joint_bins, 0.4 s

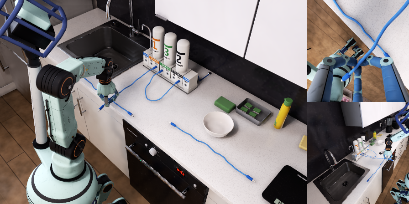R joints -31 -15 128 -6 58 99, 244 142 979, 0 1 -100, 42 -91 -1, 4, tips 0 -10 133, 9 5 133, -9 5 133. Torso joints 160. Base. Camera -201 -886 2080, 41 58 -71, 81 -58 0

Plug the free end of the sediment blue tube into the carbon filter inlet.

163 128 127 135 126 46 8 128 128 128 128 128 128 128 128 128 128 128 128 128
